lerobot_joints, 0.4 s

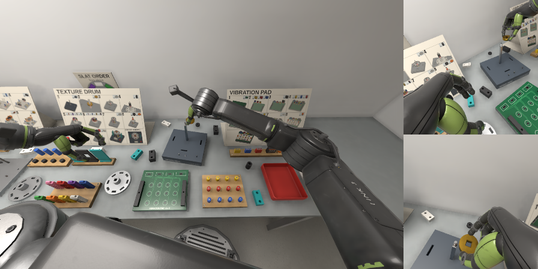R joints 76 -2 -77 81 -140 73 -92, 525 186 204, 0 39 -92, 100 2 1, 21, tips 15 20 124, 14 69 125, 6 45 63, -10 43 56, -22 42 51. L joints 78 127 -84 121 126 -49 -12, 260 442 233, 0 -42 -91, -100 0 0, 52, tips 15 -14 124, 24 -80 125, 6 -81 125, -10 -40 66, -21 -39 60. Torso joints 443. Base. Camera 97 23 610, 64 16 -75, 25 -97 0
{"right_j1.pos": 76.1, "right_j2.pos": -1.8, "right_j3.pos": -77.1, "right_j4.pos": 80.5, "right_j5.pos": -139.7, "right_j6.pos": 73.1, "right_j7.pos": -92.4, "right_grip.pos": 22, "right_thumb_x.pos": 15.2, "right_thumb_y.pos": 20.3, "right_thumb_z.pos": 124.4, "right_index_x.pos": 14.5, "right_index_y.pos": 68.8, "right_index_z.pos": 125.3, "right_middle_x.pos": 6.3, "right_middle_y.pos": 44.7, "right_middle_z.pos": 62.8, "right_ring_x.pos": -9.7, "right_ring_y.pos": 42.7, "right_ring_z.pos": 55.9, "right_little_x.pos": -21.8, "right_little_y.pos": 41.7, "right_little_z.pos": 50.9, "left_j1.pos": 77.7, "left_j2.pos": 127.5, "left_j3.pos": -84.4, "left_j4.pos": 121.0, "left_j5.pos": 126.2, "left_j6.pos": -49.4, "left_j7.pos": -11.7, "left_grip.pos": 54, "left_thumb_x.pos": 15.2, "left_thumb_y.pos": -13.6, "left_thumb_z.pos": 124.3, "left_index_x.pos": 23.6, "left_index_y.pos": -79.8, "left_index_z.pos": 125.2, "left_middle_x.pos": 6.1, "left_middle_y.pos": -80.7, "left_middle_z.pos": 125.0, "left_ring_x.pos": -9.7, "left_ring_y.pos": -39.8, "left_ring_z.pos": 66.5, "left_little_x.pos": -21.1, "left_little_y.pos": -39.2, "left_little_z.pos": 59.8, "t1.pos": 443.4, "forward.pos": 0.0, "left.pos": 0.0, "turn_left.pos": 0.0}

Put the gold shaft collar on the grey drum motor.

{"right_j1.pos": 80.6, "right_j2.pos": -5.8, "right_j3.pos": -83.5, "right_j4.pos": 75.1, "right_j5.pos": -136.1, "right_j6.pos": 68.6, "right_j7.pos": -88.3, "right_grip.pos": 7, "right_thumb_x.pos": 16.5, "right_thumb_y.pos": 40.8, "right_thumb_z.pos": 119.5, "right_index_x.pos": 17.7, "right_index_y.pos": 47.8, "right_index_z.pos": 119.3, "right_middle_x.pos": 6.3, "right_middle_y.pos": 44.7, "right_middle_z.pos": 62.8, "right_ring_x.pos": -9.8, "right_ring_y.pos": 42.9, "right_ring_z.pos": 55.7, "right_little_x.pos": -21.3, "right_little_y.pos": 41.1, "right_little_z.pos": 51.0, "left_j1.pos": 77.6, "left_j2.pos": 127.6, "left_j3.pos": -83.8, "left_j4.pos": 121.2, "left_j5.pos": 126.3, "left_j6.pos": -49.8, "left_j7.pos": -11.3, "left_grip.pos": 54, "left_thumb_x.pos": 15.3, "left_thumb_y.pos": -12.8, "left_thumb_z.pos": 124.3, "left_index_x.pos": 23.6, "left_index_y.pos": -80.0, "left_index_z.pos": 125.2, "left_middle_x.pos": 6.0, "left_middle_y.pos": -80.7, "left_middle_z.pos": 124.9, "left_ring_x.pos": -9.7, "left_ring_y.pos": -39.8, "left_ring_z.pos": 66.6, "left_little_x.pos": -20.6, "left_little_y.pos": -38.8, "left_little_z.pos": 59.8, "t1.pos": 440.8, "forward.pos": 0.0, "left.pos": 0.0, "turn_left.pos": 0.0}
